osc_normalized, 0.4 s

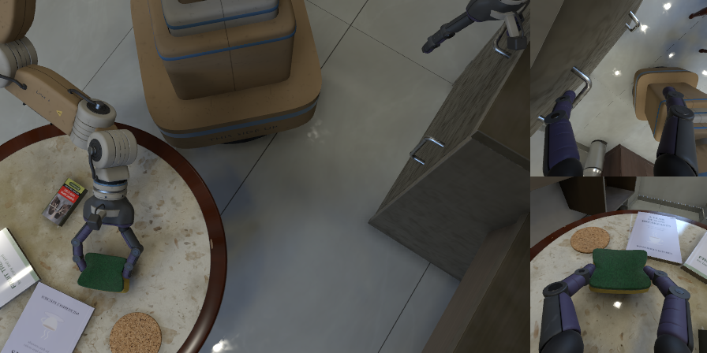R 627 -319 567, 81 -31 -50, -36 -93 0, 68, tips 0 -42 146, 0 43 147. L 396 396 765, 0 0 -100, 0 -100 0, 126, tips 0 75 146, 0 -74 147. Camera 759 -36 1582, -23 5 -97, 20 98 0

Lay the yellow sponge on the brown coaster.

[0.513, 0.118, 0.095, -0.010, -0.004, 0.087, 0.16, 0.000, 0.000, 0.000, 0.000, 0.000, 0.000, 0.003, -0.002, -0.001, 0.000, 0.000, -0.001, -1.00, 0.000, 0.000, 0.000, 0.000, 0.000, 0.000]
